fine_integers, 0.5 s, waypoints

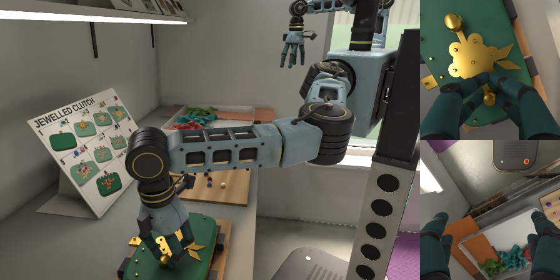R 365 -247 327, 0 0 -100, 0 100 0, 112, tips 19 -66 131, 19 66 131, -19 66 131, -19 -66 131. L 166 700 75, 1 -17 -98, -100 -5 0, 0, tips 19 5 130, 19 -6 131, -19 -17 131, -19 15 131. Base. Camera -167 1001 476, 58 -73 -36, -78 -62 0
36457,-24719,32722,2,-31400,-8,11170,1858,-6585,13116,1857,6569,13121,-1857,6569,13122,-1857,-6569,13122,16629,69994,7548,21911,-20745,1959,0,1863,499,13049,1857,-618,13098,-1857,-1695,13117,-1857,1529,13140,0,0,0

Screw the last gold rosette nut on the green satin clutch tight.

36449,-24737,32727,2,-31391,-29,11170,1858,-6583,13116,1857,6567,13123,-1857,6567,13123,-1857,-6567,13123,15294,70740,7547,9984,-28029,972,0,1863,-298,12693,1857,629,12497,-1857,-216,12529,-1857,-59,12528,-6,6,1
